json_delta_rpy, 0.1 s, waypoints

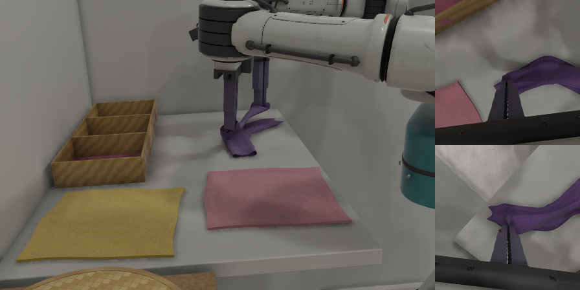R 561 -253 67, 4 0 -100, 31 95 2, 3. L 524 -27 71, 9 -3 -100, 29 -96 6, 3. Base. Camera 19 826 373, 51 -79 -34, -85 -52 -5

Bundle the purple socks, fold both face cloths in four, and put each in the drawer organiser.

{"right": {"position": {"x": -8.2, "y": -1.7, "z": -12.1}, "rotation": {"roll": -0.1, "pitch": -0.3, "yaw": -0.1}, "grip": 0.00}, "left": {"position": {"x": -9.7, "y": -1.1, "z": -13.1}, "rotation": {"roll": -0.7, "pitch": -1.1, "yaw": -0.2}, "grip": 0.00}, "base": {"forward": 0.1, "left": 0.0, "turn_left": 0.0}}
